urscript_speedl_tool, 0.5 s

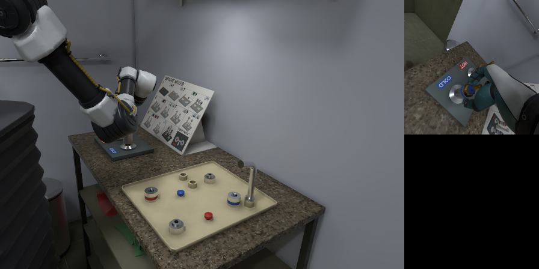R -285 397 1090, 2 100 0, -76 1 65, 43, tips 15 18 124, 24 76 125, 6 76 125, -10 40 66, -22 39 59. Base. Camera 512, 2 36 93, 100 -5 0

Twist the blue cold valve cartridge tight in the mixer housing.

speedl(in_tool([-0.002, 0.003, -0.001, 0.00, 0.00, -1.13]), a=5)
rq_move(184)
set_thumb([0.000, 0.018, 0.000])
set_index([-0.001, -0.018, 0.000])
set_middle([0.000, -0.016, 0.000])
set_ring([0.000, 0.000, 0.000])
set_little([0.000, 0.000, 0.000])
set_base([0.000, 0.000, 0.000])
